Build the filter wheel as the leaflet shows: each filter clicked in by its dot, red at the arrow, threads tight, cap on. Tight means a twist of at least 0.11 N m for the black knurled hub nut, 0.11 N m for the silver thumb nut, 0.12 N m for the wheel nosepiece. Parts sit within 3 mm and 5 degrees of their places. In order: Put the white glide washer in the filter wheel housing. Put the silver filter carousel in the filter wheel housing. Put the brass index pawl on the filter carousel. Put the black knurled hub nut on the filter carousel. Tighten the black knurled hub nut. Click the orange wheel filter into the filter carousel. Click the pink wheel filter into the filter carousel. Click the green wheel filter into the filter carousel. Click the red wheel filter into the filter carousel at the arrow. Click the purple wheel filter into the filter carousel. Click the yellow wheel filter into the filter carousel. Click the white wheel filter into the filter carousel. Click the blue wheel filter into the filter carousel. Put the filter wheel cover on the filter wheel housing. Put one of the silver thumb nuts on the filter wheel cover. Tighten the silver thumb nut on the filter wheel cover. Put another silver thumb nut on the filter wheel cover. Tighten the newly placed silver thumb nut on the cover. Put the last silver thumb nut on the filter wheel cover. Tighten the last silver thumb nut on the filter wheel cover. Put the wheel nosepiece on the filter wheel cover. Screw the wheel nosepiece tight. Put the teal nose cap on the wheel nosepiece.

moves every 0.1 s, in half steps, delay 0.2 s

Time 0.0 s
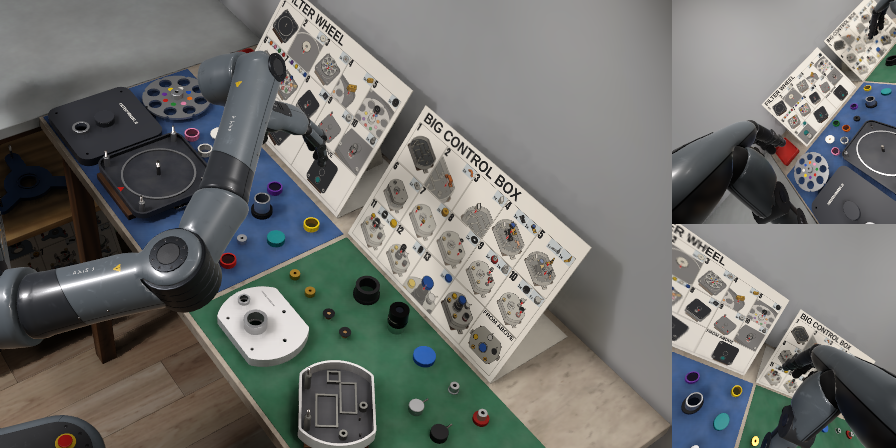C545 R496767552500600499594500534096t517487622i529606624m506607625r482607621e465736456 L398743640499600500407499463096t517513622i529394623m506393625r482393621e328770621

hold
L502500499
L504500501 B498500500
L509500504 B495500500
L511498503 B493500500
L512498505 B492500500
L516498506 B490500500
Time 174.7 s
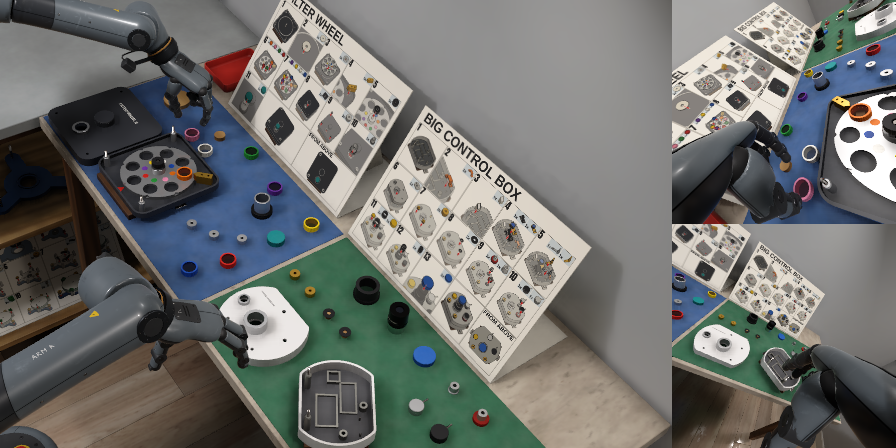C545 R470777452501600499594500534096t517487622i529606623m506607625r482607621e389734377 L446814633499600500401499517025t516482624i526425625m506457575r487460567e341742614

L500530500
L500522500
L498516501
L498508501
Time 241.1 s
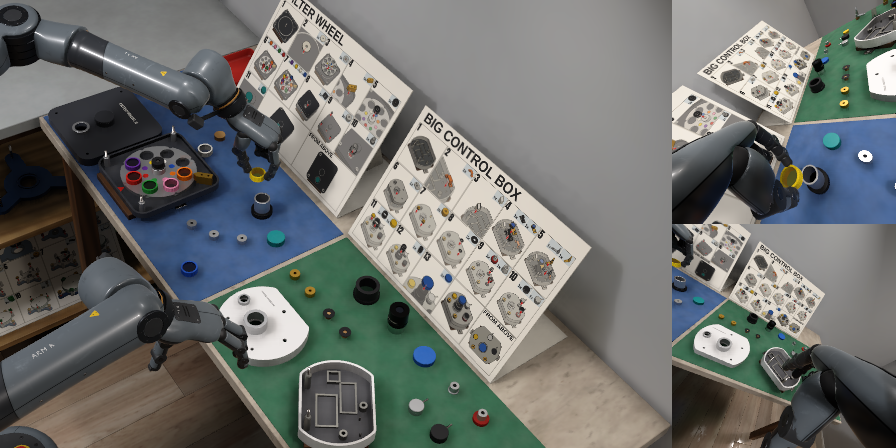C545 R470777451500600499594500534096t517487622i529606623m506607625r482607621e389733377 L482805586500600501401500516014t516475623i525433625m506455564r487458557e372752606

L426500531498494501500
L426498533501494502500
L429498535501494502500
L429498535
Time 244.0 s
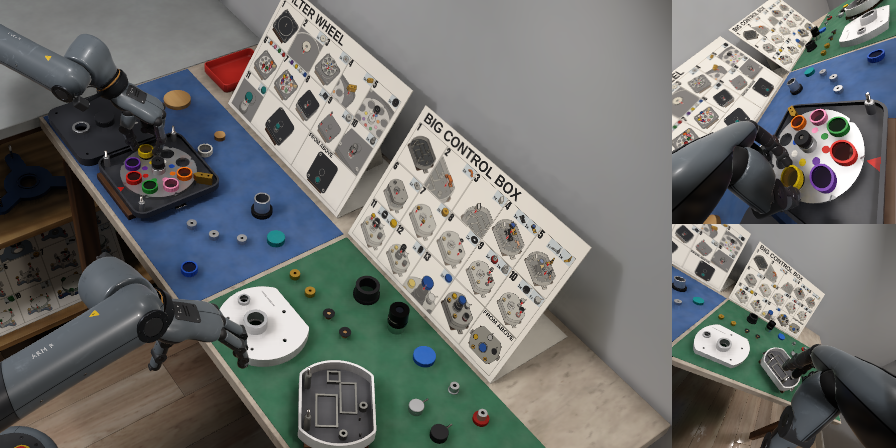C545 R470777452501600499594500534096t517487622i529606623m506607625r482607621e389734377 L425817610499600501400499502015t518476624i525434625m506455564r486457556e316742612

hold
L502502499
hold
L500504500
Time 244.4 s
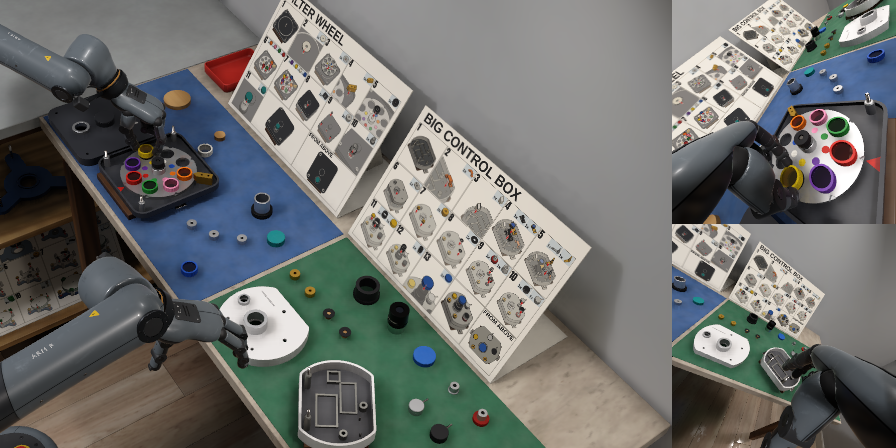C545 R470777452501600499594500534096t517487622i529606623m506607625r482607621e389734377 L425817610499600501400499501014t516475624i525434625m506455564r486457556e316742612

hold
L498502499
L498502499
L500504500t503492499
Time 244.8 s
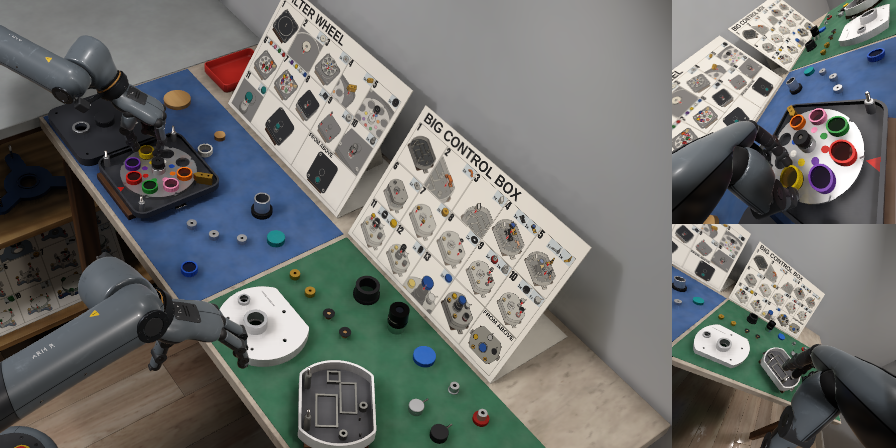C545 R470777452501600499594500534096t517487622i529606623m506607625r482607621e389734377 L425818610499600501400499501014t516475624i525434625m506455564r486457556e316742612

L500504500
L500504500
hold
L500502500
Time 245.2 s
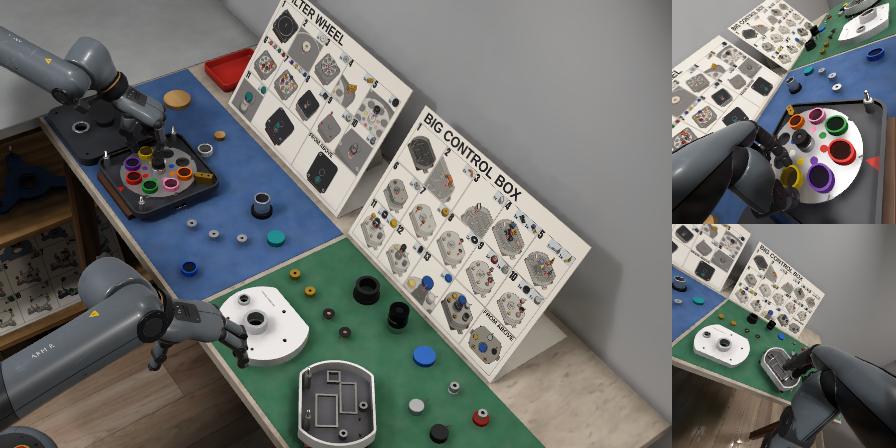C545 R470777452501600499594500534096t517487622i529606623m506607625r482607621e389734377 L425818610499600501400499501015t517475624i525434625m506455564r486457556e316743612

hold
hold
L500502500t501496499i500504499
Lt499500500i500501500
Lt500501500i500499500
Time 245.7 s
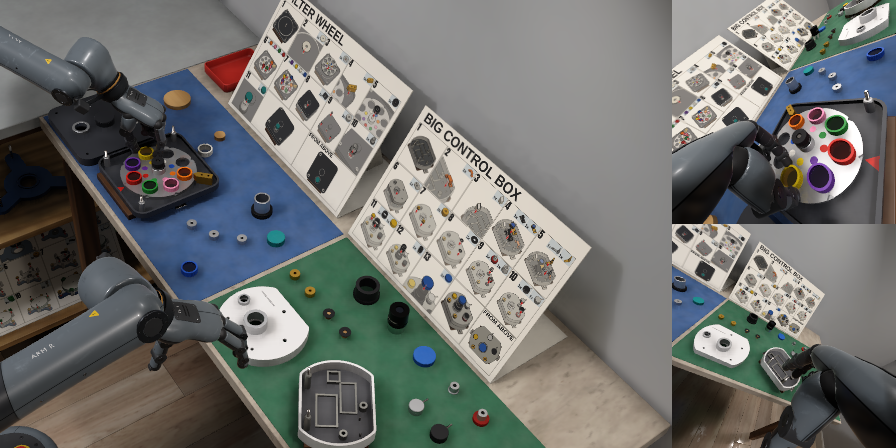C545 R470777451501600499594500534096t517487622i529606623m506607625r482607621e389734377 L425818610499600501400499501015t517476624i525434625m506455564r486457556e316743612

Lt500501500i500498500
Lt500502500i500497500
Lt500503500i500497500
L500502500t501504500i501494500m500501504r500502504
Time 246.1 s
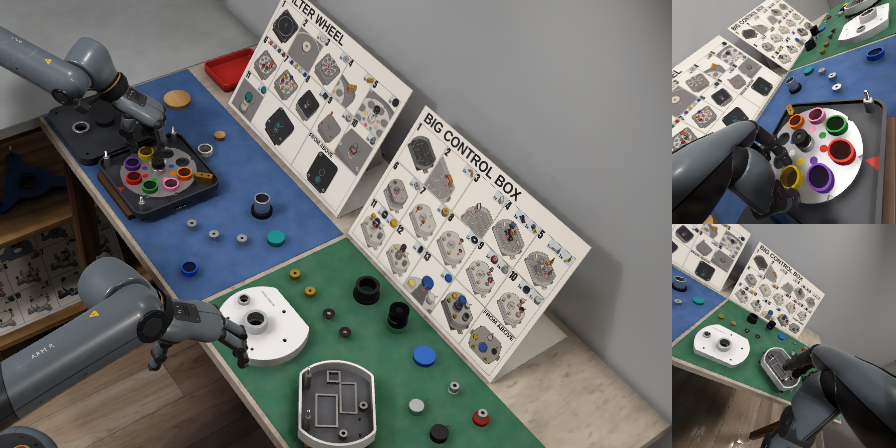C545 R470777451501600499594500534096t517487622i529606623m506607625r482607621e389734377 L425818609499600501400499501018t517478624i525432625m506455564r486457556e316743612

Lt500502500m500500506r500501505
Li500495500m500500506r500501505
Lt500499500i500496500m500500506r500501506
L500498500m500501505
L500492500r500501504
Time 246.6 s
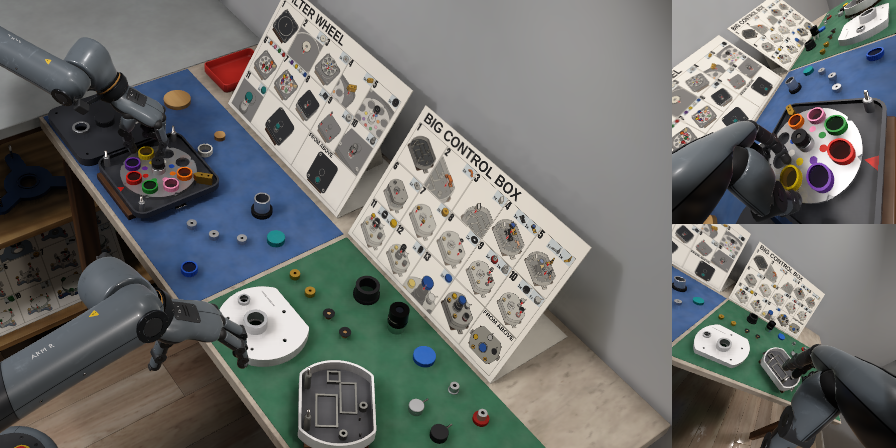C545 R470777451501600499594500534096t517487622i529606623m506607625r482607621e389734377 L425818609499600501400499501022t517481624i526428625m506455569r487458561e316743612

L500486500t500494499i500503500m500500502
L500486500t500494500
L500488500t500495500i500504500
Li500504500
